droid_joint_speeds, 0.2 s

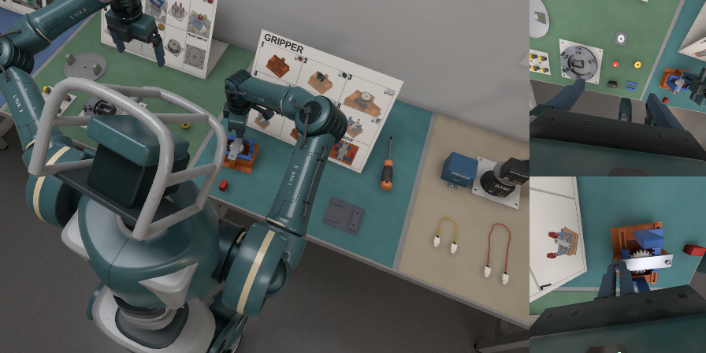R joints 112 1 -124 82 -60 62 142, 466 27 70, 0 1 -100, -97 -25 0, 8. L joints 117 56 -92 94 -72 109 -138, 444 302 282, -1 0 -100, 1 -100 0, 110. Torso joints 329. Base. Camera -153 -279 1040, 46 16 -87, 40 -92 4

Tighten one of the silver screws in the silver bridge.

[0.12, -0.09, -0.18, -0.01, 0.24, -0.13, 1.45, 0.80, 0.00, 0.00, 0.00, 0.00, 0.00, 0.00, 0.00, 0.00, 0.000, 0.000, 0.000, 0.00]
